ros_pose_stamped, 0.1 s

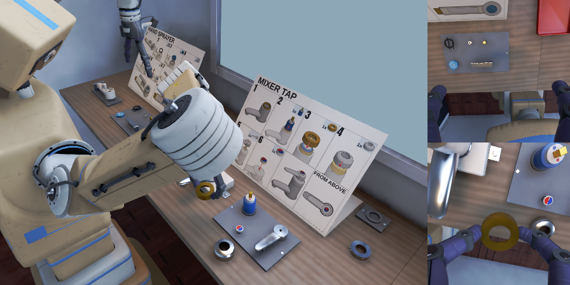R 298 -311 122, 0 0 -100, 18 -98 0, 39, tips 0 -27 145, 0 29 146. L 382 147 271, 0 0 -100, 0 -100 0, 126, tips 0 75 146, 0 -74 147. Base. Camera -17 -727 677, 50 61 -62, 77 -64 0
right_pose: {position: {x: 0.2981, y: -0.3110, z: 0.1221}, orientation: {x: -0.996, y: -0.093, z: 0.000, w: 0.002}}
right_gripper: {position: 0.0387}
right_thumb: {thumb_x: 0.0000, thumb_y: -0.0268, thumb_z: 0.1449}
right_index: {index_x: 0.0000, index_y: 0.0285, index_z: 0.1461}
left_pose: {position: {x: 0.3820, y: 0.1469, z: 0.2707}, orientation: {x: -1.000, y: 0.000, z: 0.001, w: 0.001}}
left_gripper: {position: 0.1261}
left_thumb: {thumb_x: 0.0000, thumb_y: 0.0746, thumb_z: 0.1460}
left_index: {index_x: 0.0000, index_y: -0.0741, index_z: 0.1465}
base: {forward: 0.0000, left: 0.0000, turn_left: 0.000}

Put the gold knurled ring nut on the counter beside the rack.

right_pose: {position: {x: 0.2829, y: -0.3154, z: 0.0942}, orientation: {x: -1.000, y: -0.028, z: 0.000, w: 0.002}}
right_gripper: {position: 0.0242}
right_thumb: {thumb_x: 0.0000, thumb_y: 0.0064, thumb_z: 0.1299}
right_index: {index_x: 0.0000, index_y: -0.0204, index_z: 0.1200}
left_pose: {position: {x: 0.3818, y: 0.1471, z: 0.2708}, orientation: {x: -1.000, y: 0.000, z: 0.001, w: 0.000}}
base: {forward: 0.0002, left: 0.0002, turn_left: 0.000}
